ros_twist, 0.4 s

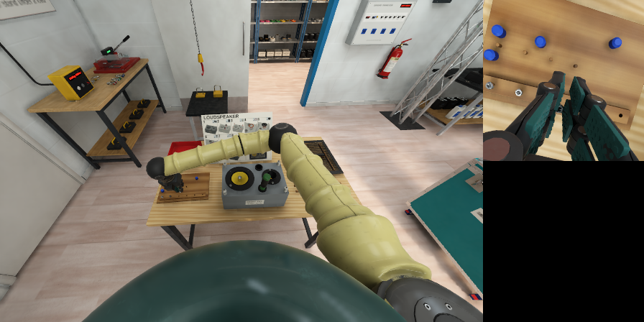R 607 271 81, 26 -1 -96, -2 -100 0, 10. Base. Head -5 48. Camera 129 -6 780, 67 -6 -74, -9 -100 0

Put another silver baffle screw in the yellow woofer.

twist: {linear: {x: 0.026, y: -0.206, z: 0.113}, angular: {x: 0.00, y: -0.01, z: -0.23}}
gripper: {position: 0.000}
cmd_vel: {linear: {x: 0.000, y: 0.000}, angular: {z: 0.000}}
head: {pan: 0.00, tilt: 0.00}
